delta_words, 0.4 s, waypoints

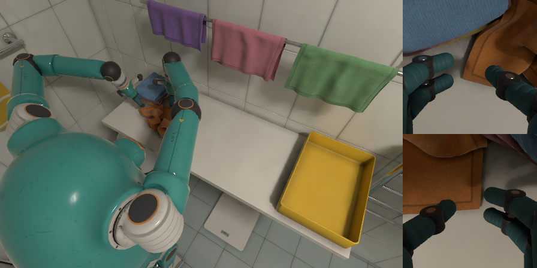R -152 757 770, -11 99 6, -1 -6 100, 27, tips 0 -22 145, 12 22 146, -12 21 147. L -304 745 767, 19 94 27, 60 11 -79, 30, tips 0 24 146, 12 -23 147, -12 -24 147. Base. Camera 1667, -2 79 61, 100 2 0

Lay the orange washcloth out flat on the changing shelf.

R right 1 down 1 away 2 ccw 2 tipright 1t500500500i500500500m500500499 L right 1 down 5 near 3 cw 1 tipleft 1 close 4t500498500i500502500m500503500
